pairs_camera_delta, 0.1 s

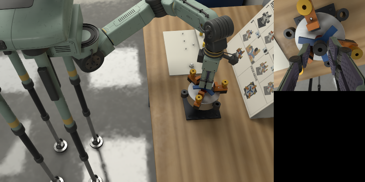R 260 -42 1088, 4 61 79, -29 77 -57, 34. Base. Camera 1009, -4 -61 -79

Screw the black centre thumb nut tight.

position x=+0 y=-1 z=-1 rotation rx=-1.1 ry=-17.8 rz=-22.9 | base forward=+0 left=+0 turn_left=+0.0
